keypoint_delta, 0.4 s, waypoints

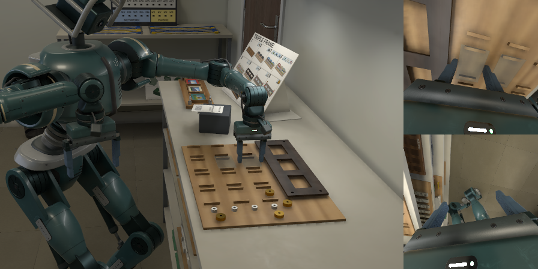R -259 573 1127, 0 100 0, -84 0 -55, 110. L 173 686 1433, 0 100 0, -99 0 -15, 59. Base. Camera 1513, 1 39 92, 100 -3 0

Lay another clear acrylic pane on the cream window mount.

L500492500511501501488501497 B500500500
